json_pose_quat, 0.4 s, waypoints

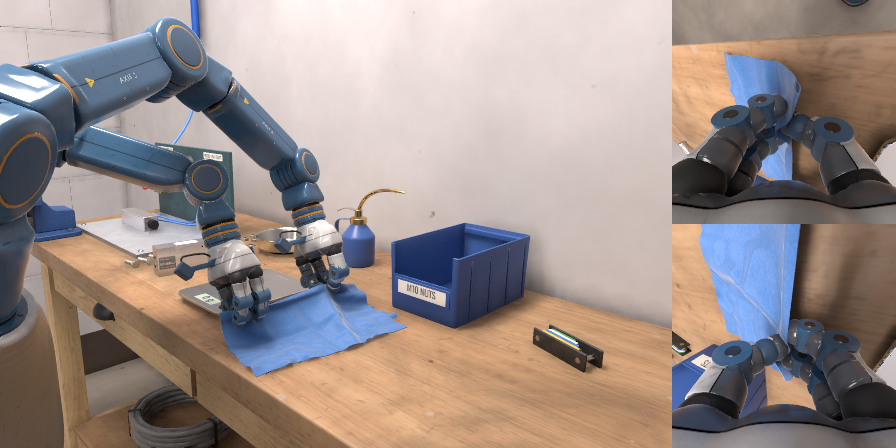R 464 -491 52, -28 -31 -91, 65 64 -42, 0, tips 0 -8 110, 16 8 113, -16 8 113. L 334 -364 49, -29 -32 -90, 65 63 -43, 0, tips 0 7 111, 17 -6 114, -18 -7 114. Camera -481 -541 385, 97 4 -23, 4 -100 0
{"right": {"position": [0.464, -0.491, 0.052], "rotation": [0.074, -0.376, -0.902, 0.201], "gripper": 0.000, "thumb": [0.000, -0.008, 0.110], "index": [0.016, 0.008, 0.113], "middle": [-0.016, 0.008, 0.113]}, "left": {"position": [0.334, -0.364, 0.049], "rotation": [0.074, -0.375, -0.901, 0.207], "gripper": 0.000, "thumb": [0.000, 0.007, 0.111], "index": [0.017, -0.006, 0.114], "middle": [-0.018, -0.007, 0.114]}}

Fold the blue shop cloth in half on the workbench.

{"right": {"position": [0.475, -0.480, 0.029], "rotation": [0.073, -0.376, -0.902, 0.200], "thumb": [0.000, -0.005, 0.108], "index": [0.015, 0.005, 0.111], "middle": [-0.015, 0.005, 0.112]}, "left": {"position": [0.344, -0.352, 0.026], "rotation": [0.074, -0.375, -0.901, 0.206], "thumb": [0.000, 0.002, 0.108], "index": [0.015, -0.001, 0.110], "middle": [-0.015, -0.002, 0.111]}}
